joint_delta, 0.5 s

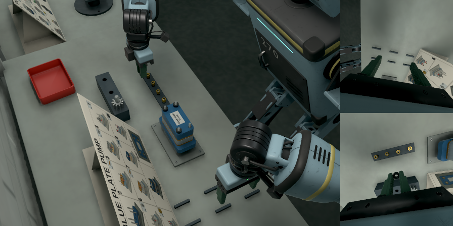R joints 112 44 -83 103 -90 95 -121, 498 -211 127, 0 0 -100, -1 100 0, 17. L joints 120 60 -82 106 97 -102 -42, 473 325 197, 0 0 -100, 100 1 0, 78. Torso joints 431. Base. Camera 775 598 992, -26 -55 -79, -90 44 -1

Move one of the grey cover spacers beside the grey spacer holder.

R415570454462425397396483 L499500499500500500500500 B500500500
